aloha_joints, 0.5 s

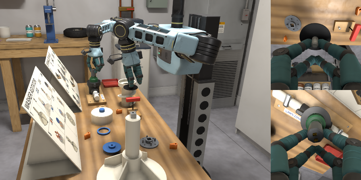R joints 101 38 -96 98 -81 89 -63, 478 -130 156, 0 0 -100, 55 -84 -1, 21, tips 18 -19 130, 19 18 130, -19 4 130, -19 -6 130. L joints 127 72 -111 112 -67 108 -49, 373 319 230, -21 0 -98, 0 -100 0, 6, tips 19 9 130, 19 -13 130, -19 -7 130, -19 4 130. Torso joints 625. Base. Camera 636 1230 568, -26 -89 -37, -96 27 2
[2.209, 1.249, -1.932, 1.953, -1.163, 1.885, -0.848, 0.05, 0.019, 0.009, 0.130, 0.019, -0.013, 0.130, -0.019, -0.007, 0.130, -0.019, 0.004, 0.130, 1.769, 0.657, -1.679, 1.718, -1.411, 1.559, -1.098, 0.19, 0.018, -0.019, 0.130, 0.019, 0.018, 0.130, -0.019, 0.004, 0.130, -0.019, -0.006, 0.130, 0.625, 0.000, 0.000, 0.000]

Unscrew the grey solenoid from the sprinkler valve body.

[2.207, 1.254, -1.935, 1.959, -1.167, 1.881, -0.848, 0.00, 0.019, -0.004, 0.124, 0.019, 0.008, 0.119, -0.019, 0.013, 0.119, -0.019, -0.016, 0.118, 1.758, 0.664, -1.667, 1.705, -1.423, 1.563, -1.542, 0.05, 0.018, 0.004, 0.119, 0.020, -0.020, 0.106, -0.019, -0.032, 0.102, -0.019, 0.029, 0.103, 0.628, 0.000, 0.000, 0.000]
